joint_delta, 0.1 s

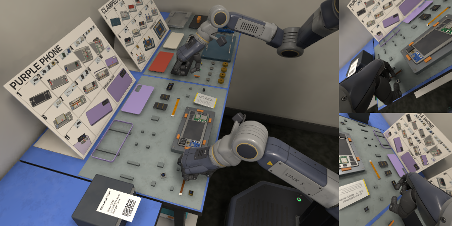R joints 56 42 -64 91 51 -73 -19, 531 -227 68, 0 0 -100, 84 55 0, 9, tips 17 30 107, 18 65 108, 7 43 74, -10 40 66, -21 39 60. L joints -17 -9 7 118 -6 -73 11, 403 161 12, -1 0 -100, -100 0 1, 8, tips 17 -31 106, 18 -64 108, 6 -43 74, -10 -40 66, -21 -39 59. Torso joints 580. Base. Camera 346 537 636, 23 -67 -71, -95 -30 -3

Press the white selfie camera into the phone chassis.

R500500500500500500500501t500501500i500500500m500500500r500500500l499500499 L500496500495500508501501t500500500i499500500m500500500r500500500l501500499 B500500500
